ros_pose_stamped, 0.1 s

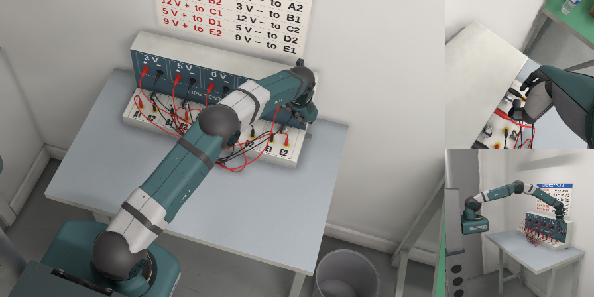R 727 -202 145, 18 55 -82, 5 -83 -55, 13, tips 18 28 106, 17 68 107, 7 43 74. Base. Camera -317 -374 1517, 52 19 -83, 36 -93 0
pose: {position: {x: 0.7268, y: -0.2023, z: 0.1449}, orientation: {x: -0.953, y: 0.003, z: -0.092, w: 0.289}}
gripper: {position: 0.0130}
thumb: {thumb_x: 0.0176, thumb_y: 0.0275, thumb_z: 0.1063}
index: {index_x: 0.0172, index_y: 0.0679, index_z: 0.1073}
middle: {middle_x: 0.0065, middle_y: 0.0431, middle_z: 0.0737}
base: {forward: 0.0000, left: 0.0000, turn_left: 0.000}

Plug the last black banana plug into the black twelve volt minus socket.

pose: {position: {x: 0.7256, y: -0.2031, z: 0.1444}, orientation: {x: -0.953, y: 0.003, z: -0.091, w: 0.288}}
gripper: {position: 0.0121}
thumb: {thumb_x: 0.0171, thumb_y: 0.0275, thumb_z: 0.1061}
index: {index_x: 0.0173, index_y: 0.0654, index_z: 0.1075}
middle: {middle_x: 0.0066, middle_y: 0.0431, middle_z: 0.0741}
